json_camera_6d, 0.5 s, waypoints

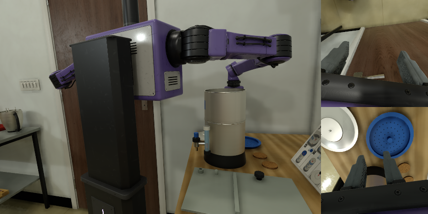R 402 8 1011, 5 98 17, 95 1 -32, 34. L -267 -104 1167, 6 98 17, -84 -5 54, 94. Base. Camera 398, -6 -98 -17
{"right": {"position": [0.402, 0.008, 1.011], "rotation": [0.312, -0.177, 0.933, 0.949, 0.007, -0.316], "gripper": 0.034}, "left": {"position": [-0.267, -0.104, 1.167], "rotation": [-0.542, 0.173, -0.823, -0.839, -0.047, 0.542], "gripper": 0.094}, "base": [0.000, 0.000, 0.000]}

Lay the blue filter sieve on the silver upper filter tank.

{"right": {"position": [0.452, 0.144, 0.999], "rotation": [0.355, -0.186, 0.916, 0.933, 0.011, -0.359], "gripper": 0.034}, "left": {"position": [-0.267, -0.104, 1.167], "rotation": [-0.542, 0.173, -0.823, -0.839, -0.047, 0.542], "gripper": 0.094}, "base": [0.000, 0.000, 0.001]}
